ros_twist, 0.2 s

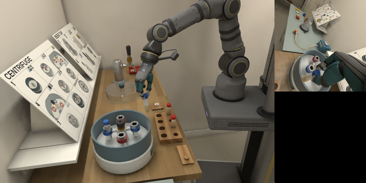R 432 300 220, 0 -1 -100, 54 84 -1, 7, tips 13 25 104, 13 51 106, 6 38 53. Base. Camera 339 905 563, 17 -87 -47, -99 -15 -9

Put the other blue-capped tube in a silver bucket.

twist: {linear: {x: 0.064, y: 0.084, z: 0.000}, angular: {x: 0.00, y: 0.00, z: 0.00}}
gripper: {position: 0.000}
thumb: {thumb_x: 0.000, thumb_y: 0.000, thumb_z: 0.000}
index: {index_x: 0.000, index_y: 0.000, index_z: 0.000}
middle: {middle_x: 0.000, middle_y: 0.000, middle_z: 0.000}
cmd_vel: {linear: {x: 0.000, y: 0.000}, angular: {z: 0.00}}
